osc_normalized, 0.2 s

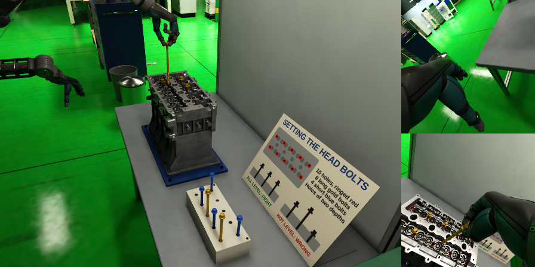R 535 -515 488, 2 -3 -100, 64 -77 3, 4, tips 14 37 124, 23 57 125, 6 56 126, -10 43 56. L 576 -4 163, 0 0 -100, -100 0 0, 96, tips 15 12 123, 21 -106 124, 4 -106 125, -13 -107 122. Camera -445 -968 782, 80 26 -54, 31 -95 0

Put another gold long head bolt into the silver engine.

[0.062, 0.070, -0.089, 0.000, 0.000, 0.000, 1.00, 0.000, 0.000, 0.000, 0.000, 0.000, 0.000, 0.000, 0.000, 0.000, 0.000, 0.000, 0.000, 0.000, 0.000, 0.000, 0.000, 0.000, 0.000, -1.00, 0.000, 0.000, 0.000, 0.000, 0.000, 0.000, 0.000, 0.000, 0.000, 0.000, 0.000, 0.000]
